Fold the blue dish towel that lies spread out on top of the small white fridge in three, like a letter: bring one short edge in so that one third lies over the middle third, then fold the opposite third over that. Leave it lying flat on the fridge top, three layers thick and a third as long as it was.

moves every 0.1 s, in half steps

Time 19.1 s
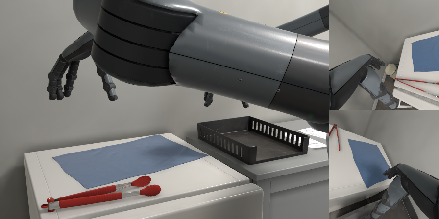C512 R546558537499600500407499536096t517487622i529606624m506607625r482607621e647483500 L458534444500600500593500464096t517513622i529394623m506393625r482393621e493503348

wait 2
Lr501511502
Lr504542495
Lr505563468
Lr503550450
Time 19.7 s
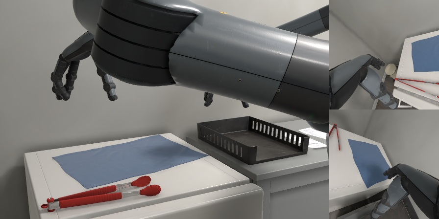C512 R546558537499600500407499536096t517487622i529606624m506607625r482607621e647483500 L458534444500600500593500464096t517513622i529394623m506393625r486438613e493503348

Lr501523457
hold
Lr500501493
Lr500499495
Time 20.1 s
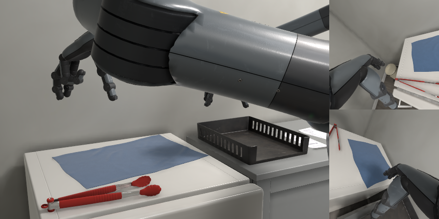C512 R546558537499600500407499536096t517487622i529606624m506607625r482607621e647483500 L458534444500600500593500464096t517513622i529394623m506393625r487461570e493503348

hold
Rr501490501
Rr504458495
Rr505437468
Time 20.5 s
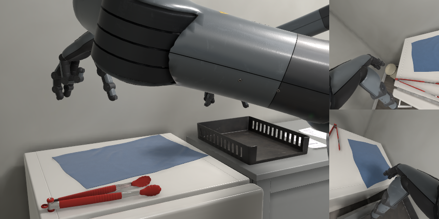C512 R546558537499600500407499536096t517487622i529606624m506607625r484590622e647483500 L458534444500600500593500464096t517513622i529394623m506393625r487460567e493503348

Rr503450449
Rr501478455
hold
Rr500500492
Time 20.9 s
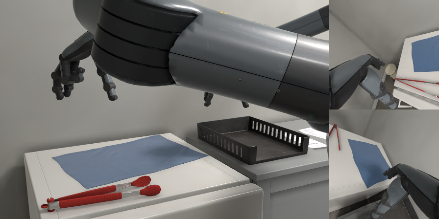C512 R546558537499600500407499536096t517487622i529606624m506607625r487540570e647483500 L458534444500600500593500464096t517513622i529394623m506393625r487460567e493503348

hold
R492500497502500505500t500506502i499494501m500494500 L504504500500502500500t500494502i499506501m500506500
R479502492505498517500t500511502i499489501m500488500 L511514500502504499500t500489502i499511501m500512500
R466506489510498526500t500512501i499489500m500488500 L515522500502504499500t500488501i499511501m500512500
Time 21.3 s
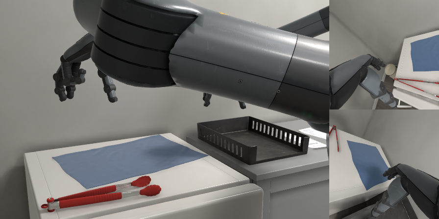C512 R544559536494600502407494535091t517493624i528599625m506601625r487540567e648484500 L459535445500600501593500463091t517507624i528401625m506399625r487460567e493503348

R459508487509496531500t500512500i499488500m500488500 L518526501502506499500t500488500i499512500m500512500
R457508486511496535500t500510500i499488500m500488500 L519526503502508499500t500490500i499512500m500512500
R457508486512498536500t500512500i499487500m500488500 L521528504503508501500t500488500i499511500m500512500
R456510485511498535500t500513500i499488500m500488500 L523530503503508501500t500487500i499511500m500512500
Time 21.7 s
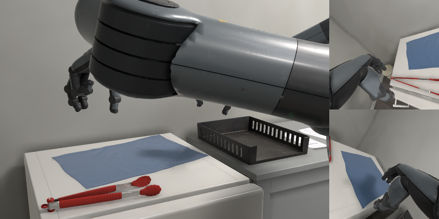C512 R534560534470595510411468532061t517507624i527583625m506585625r487540567e649489503 L463541445500600502591501458061t517493624i527416625m506415625r487460567e493506345

R451512483511500535500t500510500i500495500m500495500e488536538 L522530501502508499500t500496500i500501500m500502500
R442516482509504531500t500503500i500497500m500495500 L525536502504508498500t501483498i499508499m500508498r500500498
R433524482504512524500t500502500m500497500 L529542502504510498500t500499500i500503500m500504500r500500501
R428530480501520517500t500503499i500497499m500497499 L531544501504510498500t500501500i500501500m500501500r500500501
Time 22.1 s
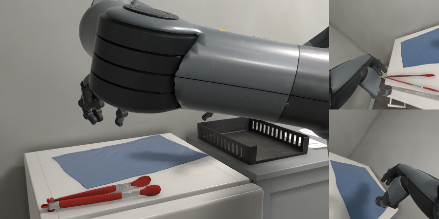C512 R521563531450585517421447532045t517516624i526577625m506577625r487540567e641494513 L469548446501600505588502452039t518479623i526424624m506424624r487460566e493509342

R431534483496528506500t500499500i500499500m500499500 L529542502504510498500t499503500i500500501m500500501r500500501
R440536487489532496500t500504499i500498500m500497499 L528538503504510498500i500501500
R451534489485530487500t499500500i500501500m500500501 L525532502502508499500
R458530490486528482500 L521526502502508499500
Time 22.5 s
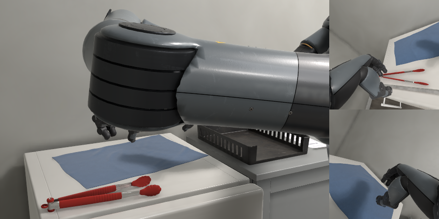C512 R507571528456587521429452551040t517518623i526575624m506575624r487540567e626504526 L475557446502600507585502447042t517482623i526424625m506424625r487460567e493513340

R463526490485528481500t500499500i500501500m500501500 L516522502502506499500
R465526491485528481500 L515520500502506499500
R466524493485526481500 L513520501502506499500
R467524495485526481500 L513520501502504499500
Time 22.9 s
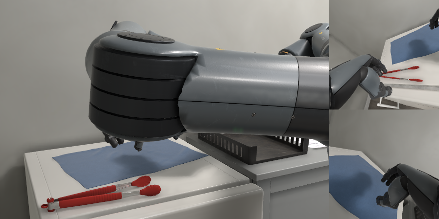C512 R500578526473595517436469570042t517518623i526576624m506576624r487540567e611514532 L478562447503600508582503443042t517482623i526424625m506424625r487460567e493515339

R467524495485526481500 L516520502502504499500
R467524495485526481500e427522504 L516520502503504501500
R469526494485526481500 L514520502503506501500
R471524493486524482500 L513518501502506499500
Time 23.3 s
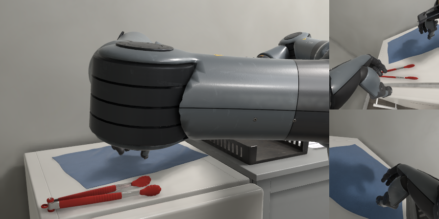C512 R494583525490599509448487584042t517518623i526576624m506576624r487540567e596520533 L481566447503600510580504440042t517482623i526424625m506424625r487460567e493517338

R476520495488520483500 L511514500
R483512497491514489500 L509510500500502500500
R490504498
R498500501
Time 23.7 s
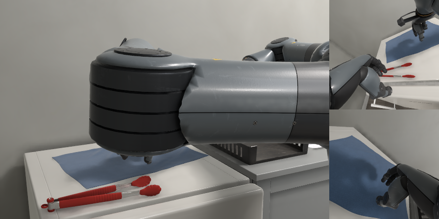C512 R490587524499600502456498590042t517518623i526576624m506576624r487540567e587523531 L483568447503599510579504438042t517482623i526424625m506424625r487460567e493518338

hold
R502500499 L500500500
R499508498
R497530499
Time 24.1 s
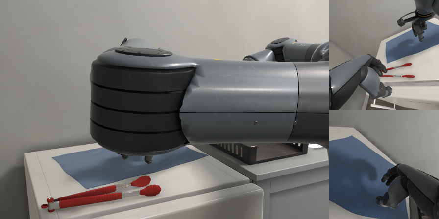C512 R490587523499600502456497590042t517518623i526576624m506576624r487540567e587523531 L483568447503599510579504438042t517482623i526424625m506424625r487460567e493518338

R495546498
R497548497
R499540498
R500532500
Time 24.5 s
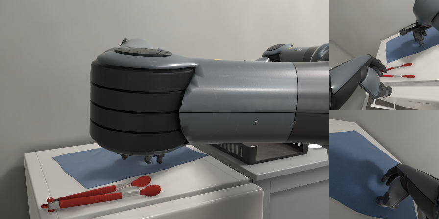C512 R490597523499600502456498590042t517518623i526576624m506576624r487540567e585528531 L483568447503599510579504438042t517482623i526424625m506424625r487460567e493518338

R500524500
hold
R502514499t501500501
hold
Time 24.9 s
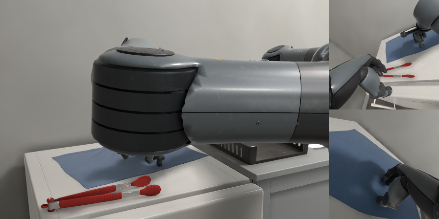C512 R489598523498600502456497590041t516518623i526576624m506576624r487540567e585529531 L483568447503599510579504438042t517482623i526424625m506424625r487460567e493518338

hold
R504512474502508499500t502499501
R505512447502516499500e465512489
R504510430502520499500
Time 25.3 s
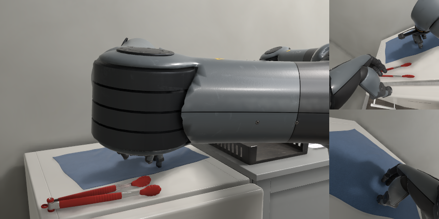C512 R490598518498600502461498592038t516522623i526576624m506576624r487540567e582529530 L483568447503599510579504438042t517482623i526424625m506424625r487460567e493518338

R504508430501518497500t502494501
R503502444501514497500
R505494463502510499500t501493501
R503478481502506499500t500494500
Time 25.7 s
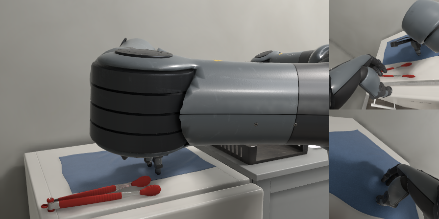C512 R490598506499600502471498596042t518517624i526576624m506576624r487540567e575532527 L483568447503599510579504438042t517482623i526424625m506424625r487460567e493518338

R501460497t500497500 L504500505500502500500
R505452526500500500500t499501499 L519506529500506500500
R512456556500498500500t499503499 L538516555500512500500
R516468576498496501500e550464519 L549520577500516500500
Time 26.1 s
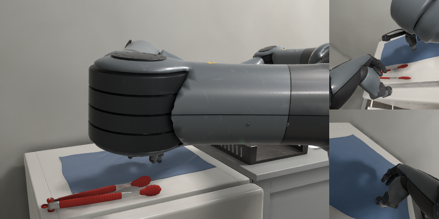C512 R491588511499600503472497596043t517516623i526576624m506576624r487540567e579528529 L487570453504599509576503435042t517482623i526424625m506424625r487460567e491519344

R520482585497496499500e556468517 L556522587500518500500
R519488588499496498500e555474515 L559522588500518500500
R518490586500496500500e551478510 L559524588503518501500
R519490588500496500500e549476507 L559522588503518501500
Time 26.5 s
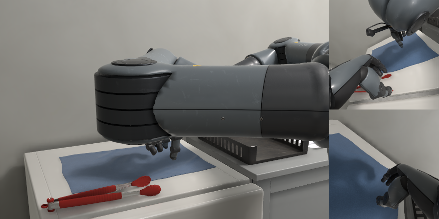C512 R496585530500600502469498595042t517518623i526576624m506576624r487540567e590522532 L499575472505599509566503425042t517482623i526424625m506424625r487460567e490522363

R520496590500496500500e544480505 L559524588500518500500
R520498590498496501500 L559524590500518500500
R517496589498496501500 L558520590503518501500
R519504588500496500500 L561526587502518499500
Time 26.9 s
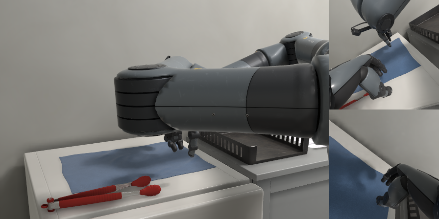C512 R500585549500600500466499594042t517518623i526576624m506576624r487540567e599518533 L512580491506600508555503417042t517482623i526424625m506424625r487460567e494526382

R519504588500496500500 L559524588502518499500
R519508588500496500500 L559524588503518501500
R518510584500496500500 L556522587503518501500
R516510571 L548520573500516500500
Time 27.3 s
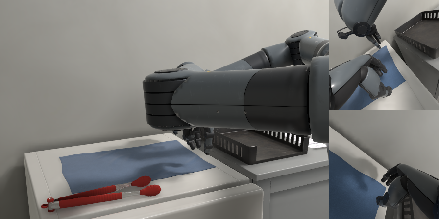C512 R504586568500600500463500593042t517518623i526576624m506576624r487540567e602518533 L525585510507599507543503410042t517482623i526424625m506424625r487460567e503530400

R511506554500498500500 L535514554500512500500
R506502528 L519506529
hold
R499498498
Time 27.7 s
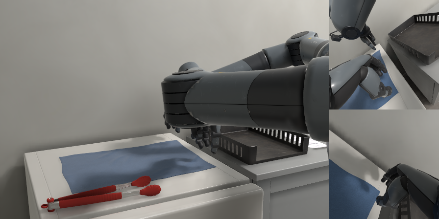C512 R506587576500600500462500592042t517518623i526576624m506576624r487540567e603518533 L530587518508600506538503408042t517482623i526424625m506424625r487460567e509531407

L497500499502500499500
hold
L500500500
R502504499 L502502499
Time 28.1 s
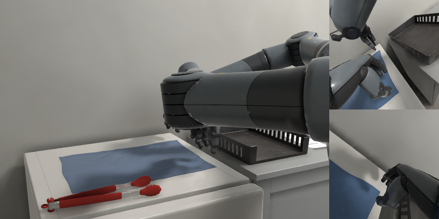C512 R506587576500600500462500592042t517518623i526576624m506576624r487540567e603518533 L530587518508599507538503408042t517482623i526424625m506424625r487460567e509531407

R505520496 L500520496500502500500
R508538492500502500500 L500538496
R506546493 L500544496501502502500e502530495
R504542498e494508501 L501540497e503526497
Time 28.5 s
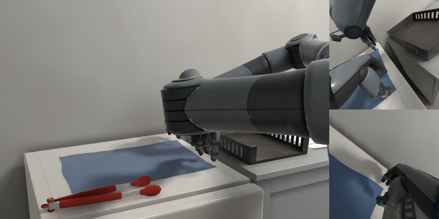C512 R507594575500600500463500593042t517518623i526576624m506576624r487540567e602521533 L530594517507599507537504407042t517482623i526424625m506424625r487460567e509535407

R502532499 L502530499
R499522498 L500522500
L499514498
R502510499
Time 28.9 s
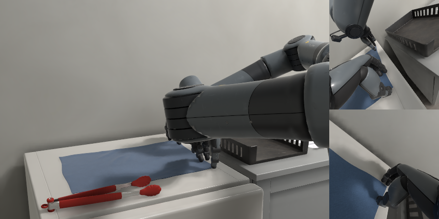C512 R507598575500600500463500593041t517518623i526576624m506576624r487540567e601522533 L530598517507599507537504407041t517481623i526424625m506424625r487460567e510537407

Rt500499501 Lt500501501
Lt500502501
R503510501500502500500t500501501i500498501m500498501 Lt500499501i500503500m500503500
R503508497501502502500t500504500i500496500m500496500 L497506503503500501500t500496500i500505500m500505500
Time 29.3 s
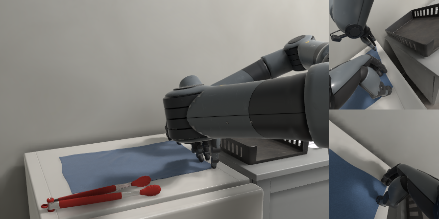C512 R507598575499600500463500593039t516519624i526575625m506575625r487540567e601522533 L530598517507599507537504407039t517481624i526426625m506425625r487460567e510537407

R506504493503500503500t500504500i500495500m500495500 L497504508505500502500t500495500i500505500m500505500
R506504493t501504500i499494500m500495500 L495504509i499505500m500505500
R502504495t500503500m500495500 L495504509t500495500i499505500m500505500
R502506495t500503500i500495500m500495500 L495504509503500501500t500495500i499505500m500505500
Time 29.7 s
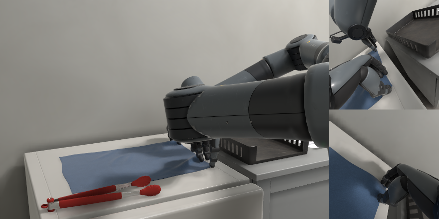C512 R508598573498600501463498593027t517525623i525569625m506569625r487540567e603521533 L530598519507599509537506407029t516478624i525433625m506432625r487460567e510537407

R502506495t500503500i499494500m500495500 L497504508t500495500i499506500m500505500e502490505
R504504494i499494500m500495500 L496506506501500502500t500494500i499506500m500505500e503484507
R504504494t500502501i499494500m500495500 L495506509502500504500t500494500i499506500m500505500e504482509
R502504495t500502501i499494500m500495500 L497506508t500494500i499506500m500505500e504490505
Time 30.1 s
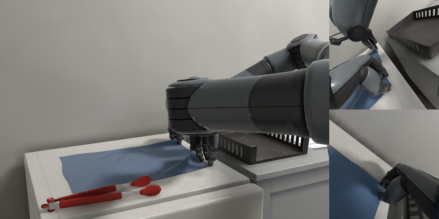C512 R508598572498600501463498593016t517530623i525561625m506562625r487540567e604521533 L529598520505599510537508407018t517473624i525440625m506438625r487460567e511534408

R502504495t500502501i499494500m500495500 L496506506t500493500i499506500m500505500e504492505
R502506495t500504500i499494500m500495500 L494506507t500493500i499506500m500505500e503488507
R504506494t500504500i499493500m500495500 L494506507t500492500i499507500m500506500e503490507
Rt500504500i499493500m500495500 L494506507t500492499i499507499m500506500e503496503
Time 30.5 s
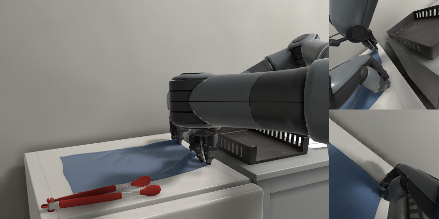C512 R509598570498600501463498593003t517536623i524554626m506556625r487540567e604521533 L529598521505599510537508407004t517466625i524447626m506445625r487460567e512532410

R500504500t500503501i499493499m500495500 L496506506t500492499i499506498m500506499
Rt500504500m500494499 Lt500493500m500506500
R502502499t500506500i500496499m500494500 L498500501t500494500m500505500
R499486498t500507500m500495500 L495484502500500500500t500492499
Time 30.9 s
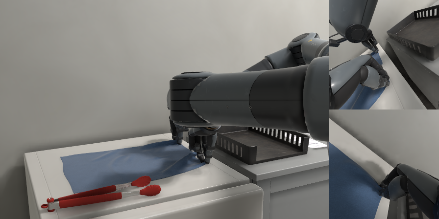C512 R509597570498600501463498593000t517537625i524552625m506551626r487540567e604520533 L528598521505599510537508407000t516461625i524450625m506450625r487460567e512532410

R495466498499500498500t501510497i499493498m500496498 L492466501497500499500t501488496i500504499m500505497r500500499
R489454494499500498500t503527489i499485494m500488493r500500497 L488456497496500495500t503474489i499512495m500511493r500500497
R490456491497500499500t506541478i498477489m500481487 L487458495496500495500t506462479i498521490m500518488
R493474494t507543476i498475488m500479487r500500497 L490474498497500497500t507460476i498523489m500519487r500500497
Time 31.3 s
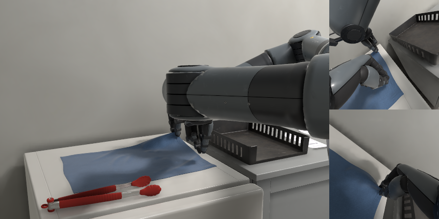C512 R507589569499600500463500593000t516538624i524551625m506549625r487540564e605518533 L526589521508599508537504407000t516456623i524449625m506453624r487460564e511529409

R497490499499500498500m500480487r500500497 Lt501501500i500501500m500496501r500500497
Rr500500497 Li500499500r500499498
Rr500500497 L502500499r500500501
Rr500500497 Lt501496499i500502499m500500499
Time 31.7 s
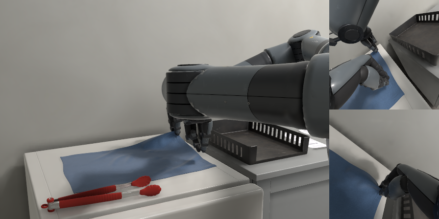C512 R507589569500600500463500593000t516538624i524551625m506549625r487540560e604517533 L526589521508599507537504407000t516460624i524450625m506449625r487459563e511528409

Lm500501499r500500502
Rr500501498
Rr500501498 Lt501496499i500499500
Lt501498499i500498500m500500501r500500501
Rr500501499 L500500500i500498500
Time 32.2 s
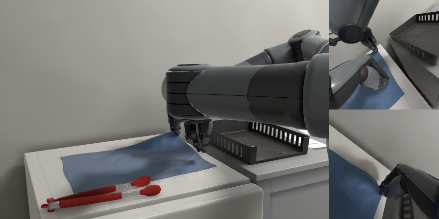C512 R507589569500600500463500593000t516538624i524551625m506549625r487541557e604517533 L526589521508599507537504407000t515461624i524450625m506449625r487459565e511528409

Li500497500r500500501
Rr500501499 Lt501497499m500500499r500500501
Rr500501499
Li500498500
Lt501496499i500498500m500501500
Li500498500
Li500498500r500500499
Lt501497499
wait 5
Li500497500
Li500497500
Li500497500
Li500497500
Li500497500
Li500497500
Li500497500
Lt500497499i500497500
Li500497500
Li500497500
Li500497500
Li500497500
Li500497500
Li500497500
Lt501497499i500497500
L502502499t501502500i501492501m500495500
L505506498t500514500i502483502m500485500r500500501
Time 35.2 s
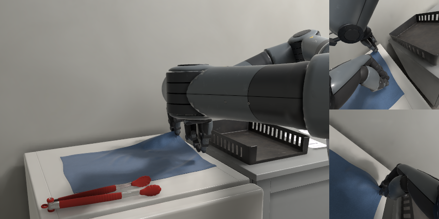C512 R507589569500600500463500593000t516538624i524551625m506549625r486543556e604517533 L526589521508599507537504407000t515462624i524448625m506447624r487459565e511528409

L506508495t500522500i502475501m500481500r500500502
L506508495t500520500i502478499m500480500
L505508496
L505508498t501504500
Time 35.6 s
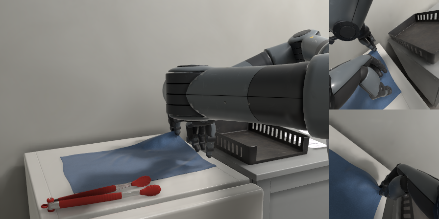C512 R507589569500600500463500593000t516538624i524551625m506549625r486543556e604517533 L527591520508599507537504407043t515483624i526423625m506425624r487459567e511529409

L507508497i500499499
L507508497
L506508495
L506508495t501499500i500501500
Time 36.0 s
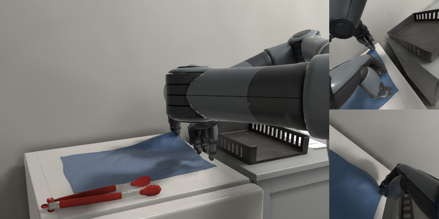C512 R507589569500600500463500593000t516538624i524551625m506549625r486543556e604517533 L529593519508599507537504407043t516483624i526423625m506424624r487459567e511529409

L505508496
L505506498
L505506498
L505506498
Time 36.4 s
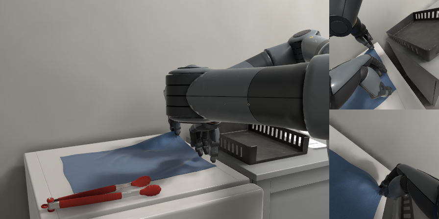C512 R507589569500600500463500593000t516538624i524551625m506549625r486543556e604517533 L530594519508599507537504407042t517483624i526424625m506424624r487459567e511530409

L503512497
L501518497
L500520500
L500516500
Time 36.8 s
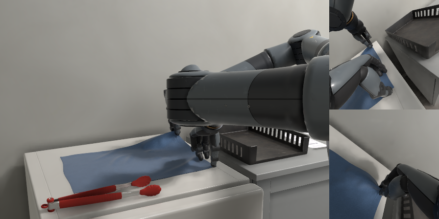C512 R507589569500600500463500593000t516538624i524551625m506549625r486543556e604517533 L530598519508599507537504407042t517483624i526424625m506424624r487459567e511531409

L500508500
hold
hold
L500504504t500498500i500502500m500502500
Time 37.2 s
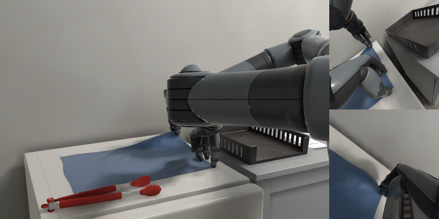C512 R507589569500600500463500593000t516538624i524551625m506549625r486543556e604517533 L530598519508599507537504407042t517483624i526424625m506424624r487459567e511531409

L497502508501500502500t500495500i500505500m500505500
L497502508
L497502508503500501500t500495500i500505500m500505500
L496502506t500495500i500505500m500505500
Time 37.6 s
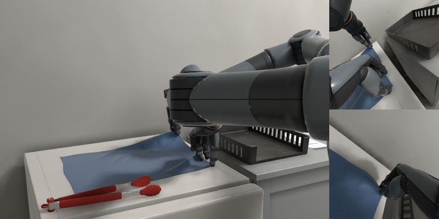C512 R507589569500600500463500593000t516538624i524551625m506549625r486543556e604517533 L530598520507599508537504407033t517479624i526430625m506430624r487459567e512532410

L496502506t500495500i500505500m500505500
L496502506503500501500t500495500i500505500m500505500
L497502508t500494500i500505500m500505500
L497502508t500494500i499505500m500505500
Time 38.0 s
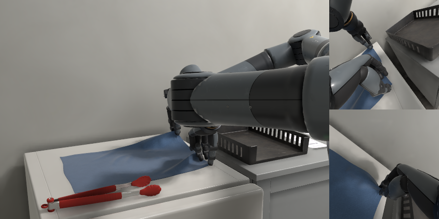C512 R507589569500600500463500593000t516538624i524551625m506549625r486543556e604517533 L529598522507599509537505407021t517474624i525436625m506437625r487459567e513532411

L496502506501500502500t500494500i499505500m500505500
L496502506t500494500i499506500m500505500
L496502506t500494500i499506500m500505500
L498502505t500493500i499506500m500505500
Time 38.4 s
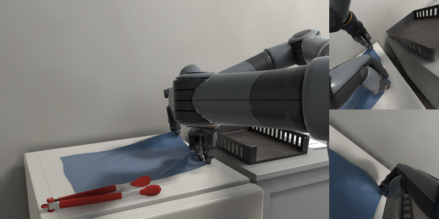C512 R507589569500600500463500593000t516538624i524551625m506549625r486543556e604517533 L529598523506599509537506407008t517468624i524443625m506443625r487459567e514532412

Lt500493500i499506500m500505500
L499502503t500493499i499506499m500505500
L498498501t500493499i499507499m500505500
L496482500t500493499m500505500
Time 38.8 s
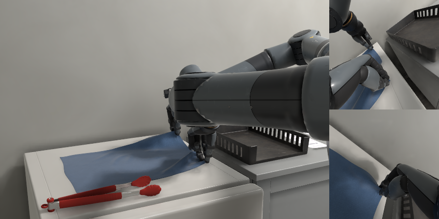C512 R507589569500600500463500593000t516538624i524551625m506549625r486543556e604517533 L528598523506599509537506407000t517461624i524449625m506449625r487459567e514532412

L492464497499500498500m500505500e491464495
L486454493t500493500e490450498
L483458492497500499500t501494499i500502499m500502499e492458497
L490476493t503481493i499510496m500509495r500500498
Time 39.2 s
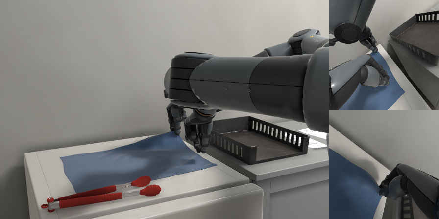C512 R507589569500600500463500593000t516538624i524551625m506549625r486543556e604517533 L526589522507599508537504407000t516459625i524449625m506451626r487459567e512524411

Lt501498499i500500499m500498499
Lt500499499r500500499
hold
Lt501490496i500505498m500504498r500500499
Lt502483493i499509497m500507496r500500497
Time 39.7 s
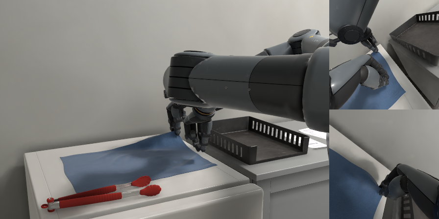C512 R507589569500600500463500593000t516538624i524551625m506549625r486543556e604517533 L526589522507599507537504407000t516458624i524447625m506449625r487459565e512523411

Lt502486495i499508498m500506497
Lt501492497i500505498m500503498r500500497
Lt501499499i500502499m500499500r500500497
Li500501499
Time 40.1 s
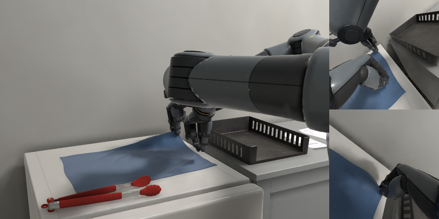C512 R507589569500600500463500593000t516538624i524551625m506549625r486543556e604517533 L526589522507599507537504407000t516458623i524448625m506450624r487459561e512523411

Lt501497499i500502499m500501500r500499500
L500500500m500501500
L503502501t500504501i500495501m500494501r500500502
L504506500t500517501i501487501m500482501r500501504
